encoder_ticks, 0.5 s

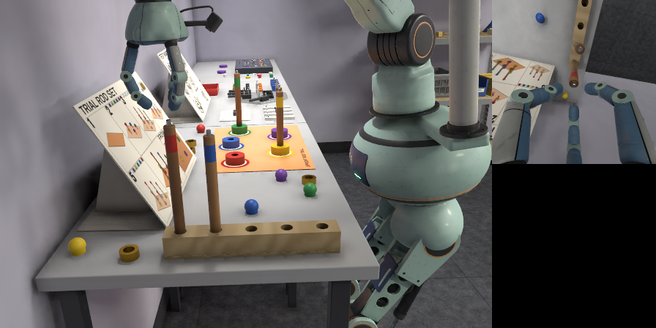R joints -38 37 60 -5 78 -32, 484 371 288, 0 0 -100, 34 94 0, 39, tips 0 -28 146, 24 14 147, -24 14 146. Torso joints 285. Base. Camera 347 1066 433, 1 -94 -35, -100 0 -4
1616,2469,2726,1994,2934,1689,39,0,-28,146,24,14,147,-24,14,146,285,0,0,2048

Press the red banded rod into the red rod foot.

1617,2469,2741,1996,2916,1688,40,0,-28,146,24,14,146,-24,14,146,285,0,0,2048
